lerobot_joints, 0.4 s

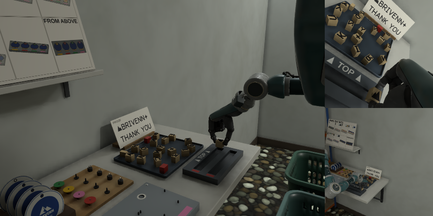R joints -41 42 26 117 43 -49 9, 335 -407 49, 1 0 -100, 100 -10 1, 11, tips 15 27 125, 15 61 126, 7 45 62, -10 43 56, -22 42 51. Torso joints 779. Base. Camera 87 390 412, 49 -83 -29, -87 -50 -3
{"j1.pos": -41.1, "j2.pos": 41.9, "j3.pos": 25.9, "j4.pos": 117.2, "j5.pos": 42.6, "j6.pos": -48.7, "j7.pos": 8.5, "grip.pos": 11, "thumb_x.pos": 14.8, "thumb_y.pos": 27.1, "thumb_z.pos": 124.6, "index_x.pos": 15.4, "index_y.pos": 61.2, "index_z.pos": 125.6, "middle_x.pos": 6.7, "middle_y.pos": 44.9, "middle_z.pos": 62.3, "ring_x.pos": -9.9, "ring_y.pos": 42.6, "ring_z.pos": 55.8, "little_x.pos": -21.8, "little_y.pos": 41.9, "little_z.pos": 50.6, "t1.pos": 779.4, "forward.pos": 0.0, "left.pos": 0.0, "turn_left.pos": 0.0}

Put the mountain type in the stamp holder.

{"j1.pos": -40.4, "j2.pos": 41.7, "j3.pos": 24.7, "j4.pos": 116.2, "j5.pos": 42.0, "j6.pos": -48.2, "j7.pos": 8.3, "grip.pos": 0, "thumb_x.pos": 15.8, "thumb_y.pos": 38.6, "thumb_z.pos": 121.3, "index_x.pos": 16.6, "index_y.pos": 50.6, "index_z.pos": 122.3, "middle_x.pos": 6.7, "middle_y.pos": 44.4, "middle_z.pos": 63.0, "ring_x.pos": -10.1, "ring_y.pos": 42.8, "ring_z.pos": 55.7, "little_x.pos": -21.4, "little_y.pos": 41.9, "little_z.pos": 50.5, "t1.pos": 779.4, "forward.pos": -0.1, "left.pos": 0.1, "turn_left.pos": 0.0}
